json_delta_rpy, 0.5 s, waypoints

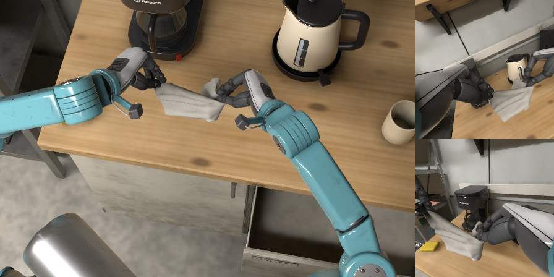R 561 -167 1197, 6 71 -71, 100 1 8, 0, tips 15 41 125, 22 51 126, 5 49 126. L 539 -34 1253, 16 -37 -91, -99 -1 -17, 0, tips 18 -45 124, 27 -52 126, 5 -39 120. Camera -5 -269 2344, 37 9 -92, 19 -98 -2

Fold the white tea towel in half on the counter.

{"right": {"position": {"x": 0.0, "y": 0.1, "z": 0.0}, "grip": 0.33, "thumb": {"thumb_x": 0.2, "thumb_y": -17.7, "thumb_z": -0.3}, "index": {"index_x": 2.1, "index_y": 18.6, "index_z": -0.3}, "middle": {"middle_x": 1.1, "middle_y": 20.7, "middle_z": -0.3}}, "left": {"position": {"x": 0.3, "y": -0.2, "z": 0.0}, "thumb": {"thumb_x": -0.3, "thumb_y": -24.3, "thumb_z": -12.2}, "index": {"index_x": -7.1, "index_y": 15.4, "index_z": -6.8}, "middle": {"middle_x": -0.2, "middle_y": 2.7, "middle_z": -2.2}}}
